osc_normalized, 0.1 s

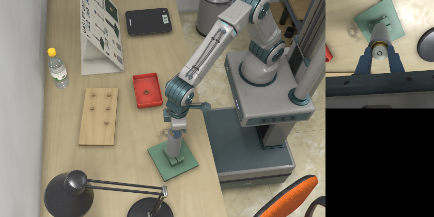R 474 332 227, -1 -1 -100, 6 100 -1, 28. Camera 626 967 1341, -9 -54 -83, -99 13 2

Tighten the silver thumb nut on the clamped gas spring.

[0.001, -0.003, 0.000, 0.004, -0.003, -0.335, 1.00]
